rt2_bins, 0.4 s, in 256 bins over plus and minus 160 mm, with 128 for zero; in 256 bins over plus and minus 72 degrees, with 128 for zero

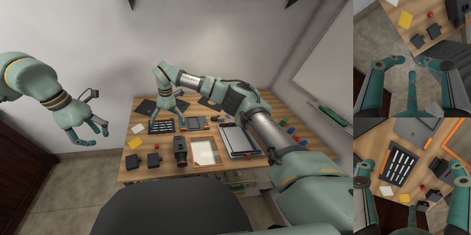R 561 -4 896, -2 0 -100, -100 0 2, 142, tips 0 -88 143, 75 44 144, -76 44 143. L 403 243 997, 0 -22 -98, 1 -98 22, 36, tips 0 26 147, 22 -13 146, -23 -13 147. Base. Head -6 46. Camera 107 -6 1367, 69 -7 -72, -10 -100 0

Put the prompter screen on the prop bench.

0 99 80 157 128 127 128 0 128 128 128 128 128 128 128 128 128 128 128 128 128 128 128 189 128 128 128 128 128 128 128 128 128 128 128 128 128 128
